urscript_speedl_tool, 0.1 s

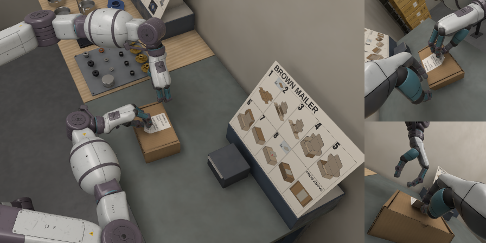R -149 1097 789, 61 77 20, 75 -64 19, 0, tips 21 49 153, 30 63 154, 6 66 154. L -99 1068 918, -7 99 15, -42 -16 89, 40, tips 22 -28 153, 30 -88 154, 6 -89 154. Base. Camera 1201, 0 81 59, 100 0 0

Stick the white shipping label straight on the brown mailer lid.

speedl(in_tool([0.000, 0.000, 0.000, 0.00, 0.00, 0.00]), a=5) # right
rq_move(255) # right
set_thumb([0.000, 0.000, 0.000]) # right
set_index([0.000, 0.000, 0.000]) # right
set_middle([0.000, 0.000, 0.000]) # right
speedl(in_tool([0.000, 0.000, 0.000, 0.00, 0.00, 0.00]), a=5) # left
rq_move(169) # left
set_thumb([0.000, 0.000, 0.000]) # left
set_index([0.000, 0.000, 0.000]) # left
set_middle([0.000, 0.000, 0.000]) # left
set_base([0.000, 0.000, 0.00])
